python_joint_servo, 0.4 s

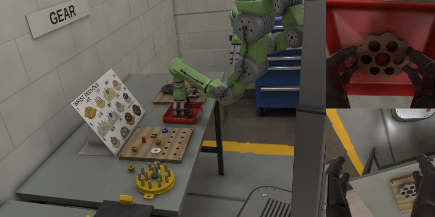R joints 31 -38 93 62 106 163 -14, 377 -373 144, 0 0 -100, 0 100 0, 126, tips 18 -74 147, 18 74 147, -18 74 147, -18 -74 147. L joints -12 5 23 81 126 140 63, 499 106 -1, 0 0 -100, -25 97 0, 87, tips 19 52 147, 18 -51 147, -18 -51 147, -18 52 147. Torso joints 767. Base. Camera -320 1330 761, 55 -71 -44, -82 -55 -14
right.servo_j([0.535, -0.656, 1.624, 1.090, 1.857, 2.851, -0.249])
right.gripper.move(0.126)
right.move_thumb(0.018, -0.074, 0.147)
right.move_index(0.018, 0.074, 0.147)
right.move_middle(-0.018, 0.074, 0.147)
right.move_ring(-0.018, -0.074, 0.147)
left.servo_j([-0.215, 0.084, 0.410, 1.409, 2.208, 2.435, 1.099])
left.gripper.move(0.087)
left.move_thumb(0.019, 0.052, 0.147)
left.move_index(0.018, -0.051, 0.147)
left.move_middle(-0.018, -0.051, 0.147)
left.move_ring(-0.018, 0.052, 0.147)
torso.move(0.767)
base.move(0.000, 0.000, 0.000)

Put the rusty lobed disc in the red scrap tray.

right.servo_j([0.536, -0.658, 1.626, 1.091, 1.857, 2.851, -0.250])
left.servo_j([-0.217, 0.083, 0.412, 1.410, 2.203, 2.439, 1.097])
left.gripper.move(0.089)
left.move_thumb(0.019, 0.053, 0.147)
left.move_index(0.018, -0.052, 0.147)
left.move_middle(-0.018, -0.052, 0.147)
left.move_ring(-0.018, 0.053, 0.147)
